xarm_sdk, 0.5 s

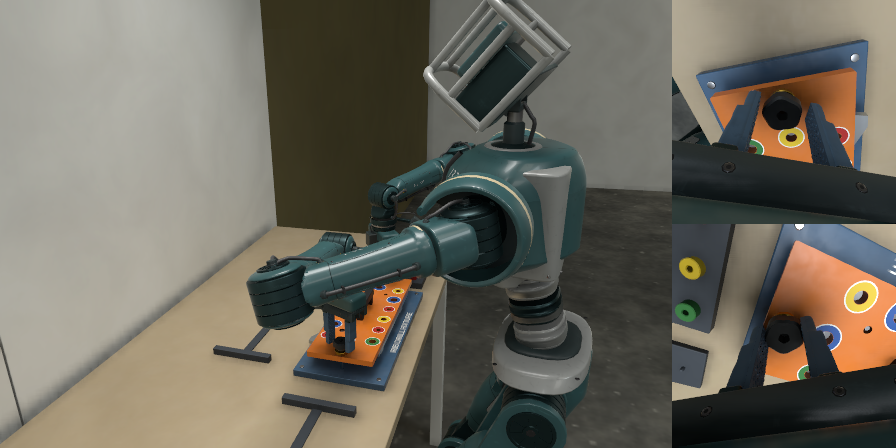R 369 -211 83, -1 0 -100, -67 74 1, 32. L 324 152 82, 0 1 -100, 96 -29 0, 44. Base. Camera -129 1049 699, 42 -84 -34, -90 -44 -4
right.set_servo_cartesian([368.7, -210.9, 82.7, 179.6, -0.2, -137.7])
right.set_gripper_position(249)
left.set_servo_cartesian([324.3, 152.1, 82.5, -179.8, -0.3, 73.1])
left.set_gripper_position(343)
base.move(0.0, 0.0, 0.0)

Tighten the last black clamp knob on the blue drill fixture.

right.set_servo_cartesian([368.9, -211.0, 82.8, 179.6, -0.2, -140.7])
right.set_gripper_position(148)
left.set_servo_cartesian([323.8, 151.6, 82.5, -180.0, -0.4, 70.1])
left.set_gripper_position(142)
base.move(0.2, 0.0, 0.0)
